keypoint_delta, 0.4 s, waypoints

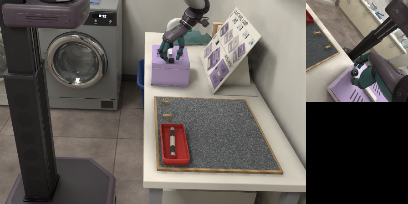R 108 553 1326, 0 100 1, -93 0 -36, 37, tips 15 21 124, 24 73 125, 5 73 125, -10 42 59, -22 41 53. Base. Camera 685, 3 50 86, 100 -5 0

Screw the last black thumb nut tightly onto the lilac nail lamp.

R499498502456501538548501458t500499501i500502500m501501500r500499505l500499505 B500500500
